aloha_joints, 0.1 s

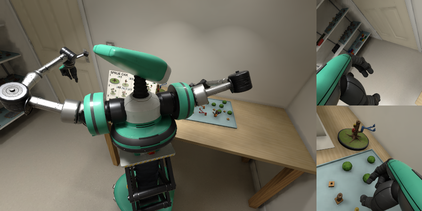R joints 40 120 -63 120 138 -22 -27, 367 -426 110, -1 26 -97, 100 9 1, 15, tips 15 26 125, 15 68 126, 6 44 74, -10 40 66, -22 39 60. L joints -8 110 35 115 82 -83 67, 475 368 331, 0 0 -100, -85 -53 0, 45, tips 15 -16 124, 24 -76 125, 6 -77 125, -10 -40 66, -21 -39 59. Torso joints 244. Base. Camera -513 91 835, 74 -23 -63, -28 -96 3
[-0.135, 1.921, 0.606, 2.003, 1.424, -1.452, 1.166, 0.47, 0.015, -0.016, 0.124, 0.024, -0.076, 0.125, 0.006, -0.077, 0.125, -0.010, -0.040, 0.066, -0.021, -0.039, 0.059, 0.701, 2.089, -1.103, 2.093, 2.414, -0.384, -0.477, 0.16, 0.015, 0.026, 0.125, 0.015, 0.068, 0.126, 0.006, 0.044, 0.074, -0.010, 0.040, 0.066, -0.022, 0.039, 0.060, 0.244, 0.000, 0.000, 0.000]

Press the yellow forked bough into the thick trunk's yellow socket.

[-0.136, 1.924, 0.606, 2.002, 1.424, -1.452, 1.166, 0.47, 0.015, -0.016, 0.124, 0.024, -0.076, 0.125, 0.006, -0.077, 0.125, -0.010, -0.040, 0.066, -0.021, -0.039, 0.059, 0.973, 2.166, -1.448, 2.083, 2.535, -0.453, -0.698, 0.15, 0.015, 0.026, 0.125, 0.015, 0.068, 0.126, 0.006, 0.044, 0.074, -0.010, 0.041, 0.067, -0.021, 0.039, 0.060, 0.244, 0.000, 0.000, 0.000]
